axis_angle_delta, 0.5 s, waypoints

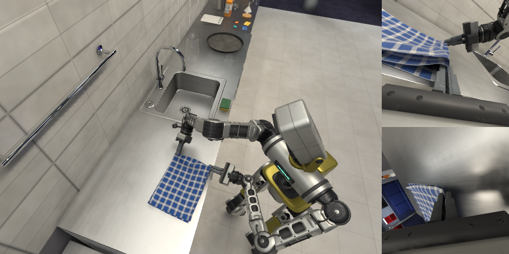R 428 -414 30, 58 41 -70, -58 -40 -71, 4. L 308 -250 31, 57 -81 -14, -76 -58 29, 3. Camera 699 195 1096, -31 -54 -78, -89 46 3

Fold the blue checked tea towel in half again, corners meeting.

right position: -2.0 -1.3 -0.8; rotation: -0.88 0.48 0.04 0.5; gripper: 0.0
left position: -2.0 -1.4 -0.8; rotation: 0.61 -0.78 -0.15 4.9; gripper: 0.6
